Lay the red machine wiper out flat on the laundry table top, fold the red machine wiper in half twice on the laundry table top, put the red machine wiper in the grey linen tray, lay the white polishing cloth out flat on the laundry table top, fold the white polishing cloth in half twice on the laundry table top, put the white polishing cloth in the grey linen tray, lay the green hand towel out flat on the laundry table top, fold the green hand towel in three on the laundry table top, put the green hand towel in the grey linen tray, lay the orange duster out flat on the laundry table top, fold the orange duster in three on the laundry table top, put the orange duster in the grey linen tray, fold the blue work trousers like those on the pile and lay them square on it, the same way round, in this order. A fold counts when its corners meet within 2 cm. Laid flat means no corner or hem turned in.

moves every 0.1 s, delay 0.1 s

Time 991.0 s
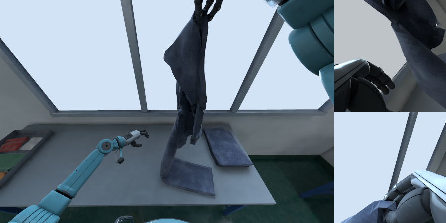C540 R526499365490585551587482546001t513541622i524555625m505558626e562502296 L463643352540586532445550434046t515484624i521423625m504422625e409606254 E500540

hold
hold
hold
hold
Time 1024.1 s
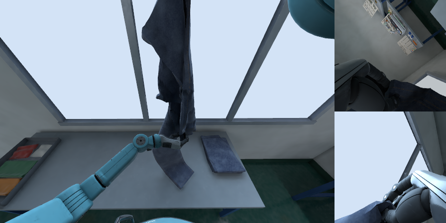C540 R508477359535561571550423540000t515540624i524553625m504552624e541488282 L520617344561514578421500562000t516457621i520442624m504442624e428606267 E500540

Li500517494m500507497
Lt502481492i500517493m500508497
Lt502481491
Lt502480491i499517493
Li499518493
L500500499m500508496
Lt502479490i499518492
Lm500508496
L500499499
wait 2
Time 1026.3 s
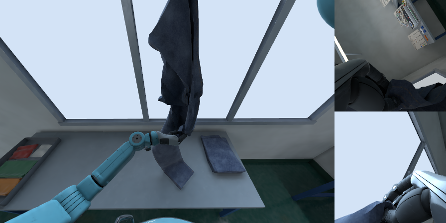C540 R515483360530562573549425544000t515540624i524553625m504552624e554488285 L517608344562518576422522558000t516457622i519443625m504444624e425606266 E500540

R519514501498495501500 L491474500488499487500e495500499
R519514501499495501500 L491474500488499487500
R520514502499495501500 L491475500488499488500
R521515502498495502500 L492475499488498488500
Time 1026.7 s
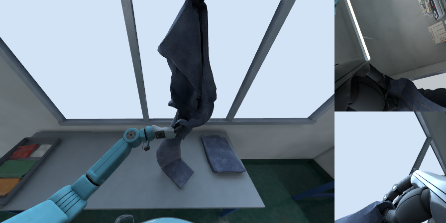C540 R522489361524563574546426549000t515540624i524553625m504552624e565489287 L514599344564520574426543552000t516457622i519443625m504444624e424606266 E500540

R521515502498495502500e529506499 L492474499488498487500
R520514502499495501500e529506498 L492473499488499487500
R520514501499495501500e529508498 L491473500488499487500
R520514501498495501500e529510497 L490474500488499488500
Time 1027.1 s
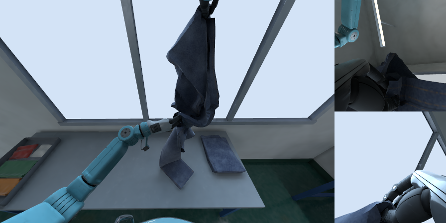C540 R531496363517565574544428554000t515540624i524553625m504552624e577492287 L510588344566521572435564541000t516457622i519443625m504444624e422606265 E500540

R521515502498495501500e528511496 L491476500488499488500
R520514502499495501500e527511496 L491475500488499487500
R519514502499495501500e526511495 L492475499488498487500
R520514501499495501500e526512494 L492475499488498488500
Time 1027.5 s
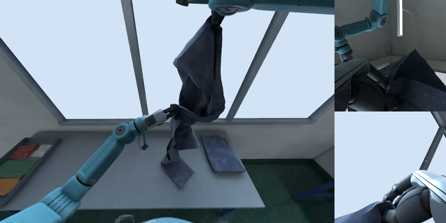C540 R539502364511567573540430558000t515540624i524553625m504552624e589497285 L507578344569522569448581526000t515457622i519443625m504444624e419605264 E500540

R521515501499495501500e527514493 L492476499488499488500
R521515502499495501500e526514492 L492475499488499487500
R521515503499495501500e525515491 L492475499488499487500
R521515503498495502500e524515490 L491474499488499488500
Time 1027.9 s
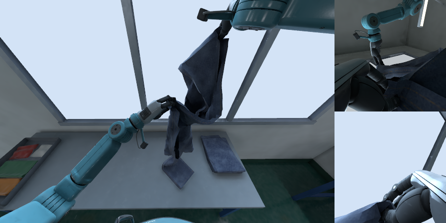C540 R549510365504568573537431563000t515540624i524553625m504552624e603504282 L503567343572522566465593507000t515457622i519443625m504444624e414603266 E500540

R520515502498495501500e523516489 L490474499488498488500
R520514502499495501500e522516488 L490475499488498488500
R518514501499495501500e520515488 L491475499487499488500
R512516499498495501500e516513490 L491469499486500490500
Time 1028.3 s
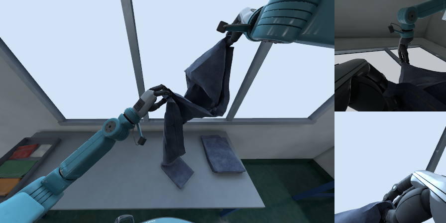C540 R556515366498570572533433566000t515540624i524553625m504552624e610509278 L500557343574521564480598491000t515458622i519443625m504444624e407597269 E500540

R505520497498495501500e512512493 L491464499485500492500
R502522497497495501500e511511494 L489463500483499494500
R502521497497495501500e511511494 L488465500483499495500e473439519
R503519497498495501500e509511494 L489469499485499496500e478444513
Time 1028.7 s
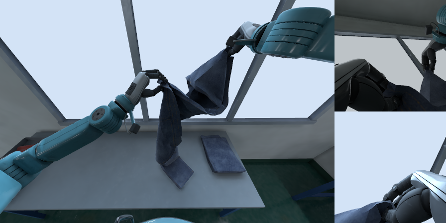C540 R558525365491573568529436572000t515541624i524553625m504552624e617515274 L496542343577528558492593465000t515458622i519444625m504444624e392572281 E500540

R503518497498496501500e508510495 L492472498487500496500e483448509
R503516498498497501500e506508495 L494475498489500497500e484439506
R502514498498497500500 L493476500490500497500e486431502
R502512498498497500500e502503497 L492478500491500497500e489428496
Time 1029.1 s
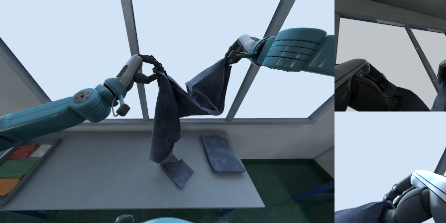C540 R559532364487574566525438575000t515541624i524553625m504552624e619519272 L493532343578534552496586449000t515458622i519444625m504445624e386547283 E500540

R502511497499497501500e506507496 L493478499491500497500e495427491
R502511497499497501500e506508496 L493478499491499497500e500427486
R503513497498497500500e505508496 L494478499491499497500e505428481
R502513497498497500500e504506496 L493478500491500497500e510432477
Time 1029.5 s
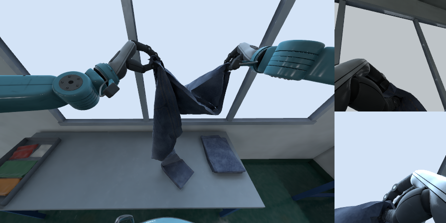C540 R560538363484576563523440577000t515541624i524553625m504551624e622522271 L490524342580537548501579438000t515458622i519444625m504445624e385518279 E500540

R501513498499497501500e504506496 L492477501491500497500e513437473
R501516498498497501500 L490472501488499497500e518438466
R503521497497496501500 L488467501485499496500e521441459
R504523496497495501500 L488462500484499495500e521449457
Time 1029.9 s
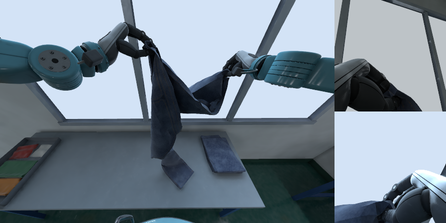C540 R560545362480578560520443580000t515541624i524553625m504551624e624525269 L486514343582540541504567426000t515458622i519444625m504445624e392493265 E500540

R504524496498495501500 L490462499483499494500e519461461
R502523497498495500500 L490462499483499494500e514473468
R501523498497495500500m501493497 L489463501483499494500
R501522498497495501500 L488464501483499495500
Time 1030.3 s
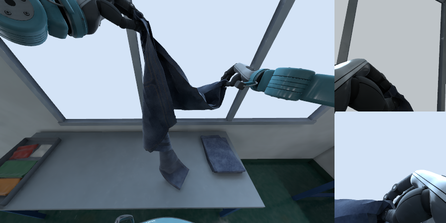C540 R561555361476579556514446583000t515541624i524553625m504551624e626529267 L482499343585542531510546412000t515458622i519444625m504444624e397482253 E500540

R503522498497495501500t503526488 L488464500483499495500
R505523497497495501500 L489464500483499494500
R505524497498495501500 L490466499484499494500e501499498
R503517497498496501500t503520491i496488494m500496497 L492476499489499496500
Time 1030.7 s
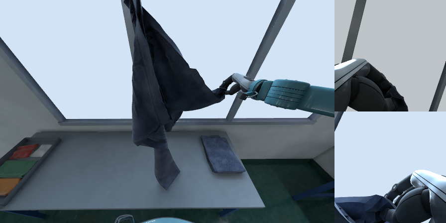C540 R562565360471581551509450586000t515541624i524553625m504551624e628533264 L478484342588542521513522403000t515458622i519444625m504444624e399479249 E500540

R500507499499498500500t501506497i497497498m500504500 L495489501
Rt500493500i497507500m500510501 L499497500499500500500
Rt500489501i498509501m500511502
Rt501488502i498508501m500510502
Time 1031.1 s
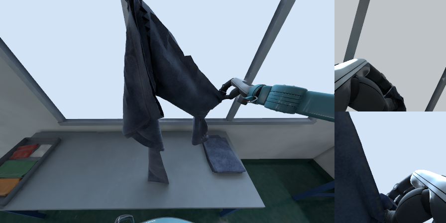C540 R562567360470582549507450587005t515538623i522558625m504557624e628534264 L477482342589542520514517402000t515458622i519444625m504444624e399479249 E500540

Ri499505500m500505501
Rt500498500i500501500m500501500
hold
Rt500495500i500505500m500505500
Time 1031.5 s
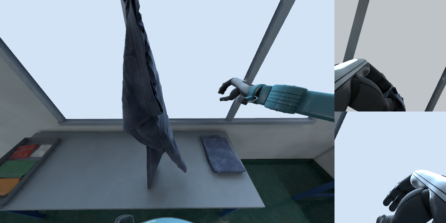C540 R562567360470582549507450587020t515529625i521564625m504564626e628534264 L477482342589542520514517402000t515458622i519444625m504444624e399479249 E500540

Rt500493500i500508500m500508500 L499498499
hold
R501500499
hold
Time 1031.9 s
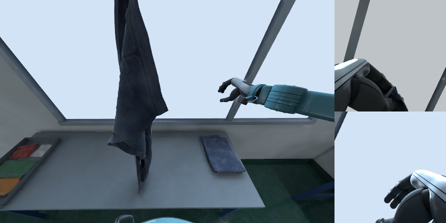C540 R562567360470582549507450587034t515523624i521572626m504572626e628534264 L477482342589542520514518403000t515458622i519444625m504444624e399479249 E500540

Rt500499500
Rt500494500i500505500m500505500
Rt500491500i500508500m500508500
Ri500507500
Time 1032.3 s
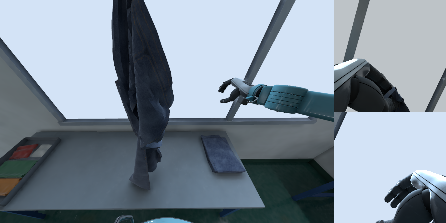C540 R563567359470582549507450587044t515518624i521576626m504576626e628534264 L477482343589542520514517402000t515458622i519444625m504444624e399479249 E500540

hold
hold
hold
hold
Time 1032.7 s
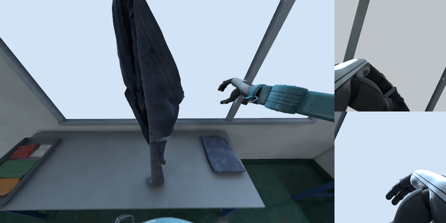C540 R563567359470582549507450587051t515514624i521580626m504580626e628534264 L477482343589542520514517402000t515458622i519444625m504444624e399479249 E500540

R501499499
R509495492501495503500 L500494499
R520490483502490506500 L500488498e499501503
R526488479502488507500 L501485497e498502504
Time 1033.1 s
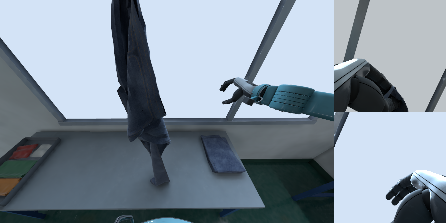C540 R566565356463580548503450586051t515514624i521580626m504580626e631535256 L477480342589542520514517402000t515458622i519444625m504444624e399479249 E500540

R525488480502489506500 L501486498e499502504
R522489483502490505500 L500488499e500501504
R518491486502492505500 L499489501e500501503
R515493489501492505500 L499490501e500501503
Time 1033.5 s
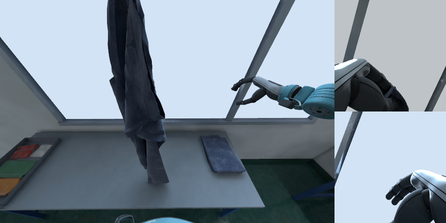C540 R575560349451575544495447585051t515514624i521580626m504580626e635538244 L477475342589542520514517402000t515458622i519444625m504444624e398480251 E500540

R515494489501493504500 L500491499e500501503
R516492488501493504500 L501491498
R517491485502491505500 L500490498
R518490484502490506500 L499489499
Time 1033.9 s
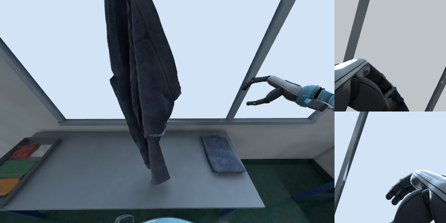C540 R581557345443571540491446583051t515514624i521580626m504580626e635540239 L477473342589542520514517402000t515458622i519444625m504444624e399480251 E500540

R515490486502491505500 L499490499
R508494492 L499494499
hold
hold
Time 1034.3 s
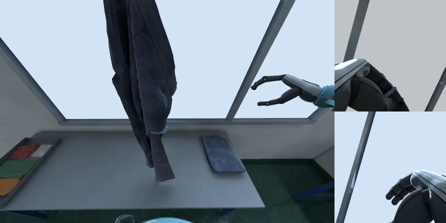C540 R586554340435567536486443581051t515514624i521580626m504580626e636543234 L477470342589542520514517402000t515458622i519444625m504444624e399480252 E500540

R499500500
hold
hold
hold
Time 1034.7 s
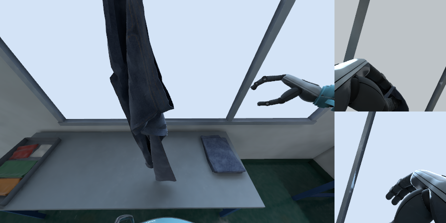C540 R585554340435567536486443581051t515514624i521580626m504580626e636543234 L477470342589542520514517402000t515458622i519444625m504444624e399480252 E500540

hold
hold
hold
hold
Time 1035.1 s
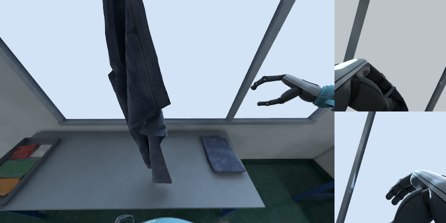C540 R585554340435567536486443581051t515514624i521580626m504580626e636542234 L477470342589542520514517402000t515458622i519444625m504444624e399480252 E500540

hold
hold
hold
hold
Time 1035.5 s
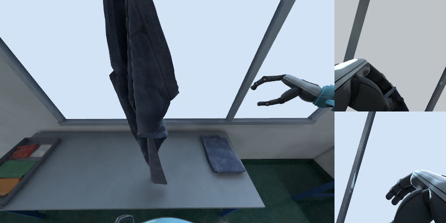C540 R585554340435567536486443581051t515514624i521580626m504580626e636542234 L477470342589542520514517402000t515458622i519444625m504444624e399480252 E500540

hold
hold
hold
hold
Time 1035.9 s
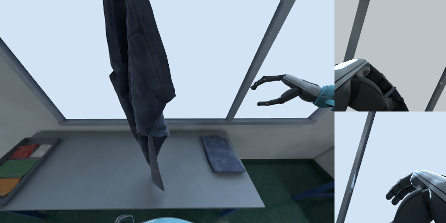C540 R585554340435567536486443581051t515514624i521580626m504580626e636542234 L477470342589542520514517402000t515458622i519444625m504444624e399480252 E500540

hold
hold
hold
hold
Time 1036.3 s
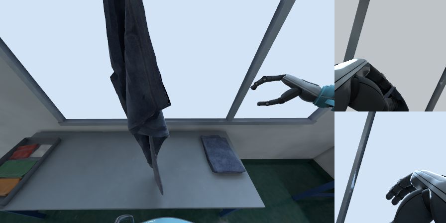C540 R585554340435567536486443581051t515514624i521580626m504580626e636542234 L477470342589542520514517402000t515458622i519444625m504444624e399480252 E500540

hold
hold
hold
hold
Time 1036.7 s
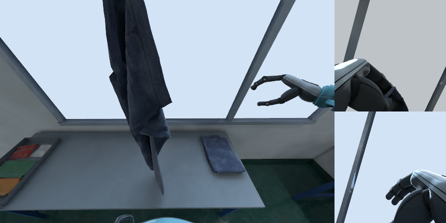C540 R585554340435567536486443581051t515514624i521580626m504580626e636542234 L477470342589542520514517402000t515458622i519444625m504444624e399480252 E500540

hold
hold
hold
hold
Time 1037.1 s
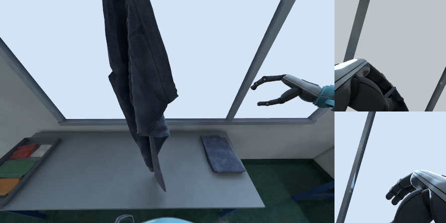C540 R585554340435567536486443581051t515514624i521580626m504580626e636542234 L477470342589542520514517402000t515458622i519444625m504444624e399480252 E500540

hold
hold
hold
hold
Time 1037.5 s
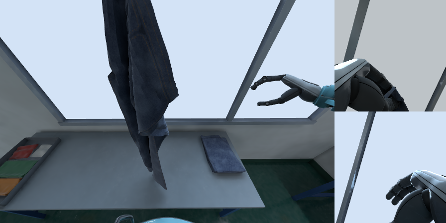C540 R585554340435567536486443581051t515514624i521580626m504580626e636542234 L477470342589542520514517402000t515458622i519444625m504444624e399480252 E500540

hold
hold
hold
hold
